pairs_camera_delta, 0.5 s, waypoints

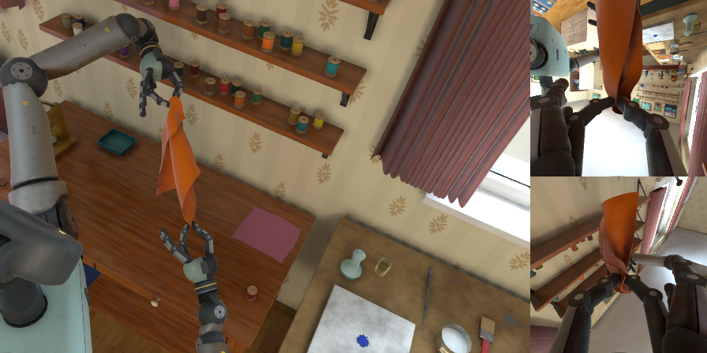R -202 142 1163, -27 -94 22, -91 18 -36, 0, tips 0 -7 145, 23 78 145, 0 5 149, -23 77 145. L -246 -199 1114, 42 87 -28, 86 -28 43, 0, tips 0 5 144, 23 -78 145, 0 -13 145, -23 -78 145. Camera 2016, 15 -68 -72

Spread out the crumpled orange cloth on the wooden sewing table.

R: position x=+7 y=+4 z=-24 rotation rx=-6.5 ry=+0.7 rz=-3.4 thumb thumb_x=+0 thumb_y=+12 thumb_z=-6 index index_x=+0 index_y=+0 index_z=+0 middle middle_x=+0 middle_y=-21 middle_z=-11 ring ring_x=+0 ring_y=+0 ring_z=+0 | L: position x=-50 y=+14 z=+85 rotation rx=+0.6 ry=+0.6 rz=+0.9 grip=-1 thumb thumb_x=+0 thumb_y=-10 thumb_z=-5 index index_x=+0 index_y=-1 index_z=+0 middle middle_x=+0 middle_y=+12 middle_z=-5 ring ring_x=+0 ring_y=+0 ring_z=+0
